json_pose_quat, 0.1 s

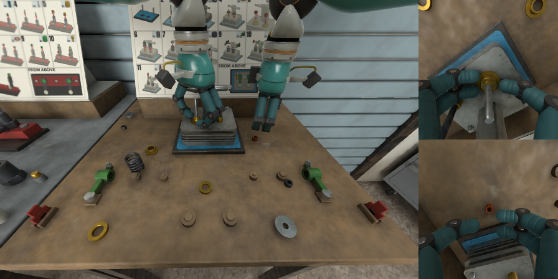R 493 -129 51, -1 0 -100, -96 28 1, 20, tips 0 -19 129, 12 18 131, -12 18 130. L 485 30 65, 0 0 -100, 61 79 0, 24, tips 0 22 129, 12 -19 131, -12 -19 131. Base. Head 0 40. Camera 193 0 251, 77 0 -64, 0 -100 0
{"right": {"position": [0.493, -0.129, 0.051], "rotation": [0.003, 0.601, -0.799, -0.002], "gripper": 0.020, "thumb": [0.000, -0.019, 0.129], "index": [0.012, 0.018, 0.131], "middle": [-0.012, 0.018, 0.130]}, "left": {"position": [0.485, 0.030, 0.065], "rotation": [0.001, 0.323, 0.946, 0.001], "gripper": 0.024, "thumb": [0.000, 0.022, 0.129], "index": [0.012, -0.019, 0.131], "middle": [-0.012, -0.019, 0.131]}, "base": [0.000, 0.000, 0.000], "head": [-0.001, 0.696]}

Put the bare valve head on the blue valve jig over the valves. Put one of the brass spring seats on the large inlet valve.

{"right": {"position": [0.494, -0.128, 0.038], "rotation": [0.002, 0.601, -0.799, -0.002], "gripper": 0.021, "thumb": [0.000, -0.020, 0.129]}, "left": {"gripper": 0.009, "thumb": [0.000, 0.014, 0.125], "index": [0.012, -0.013, 0.128], "middle": [-0.012, -0.013, 0.129]}}
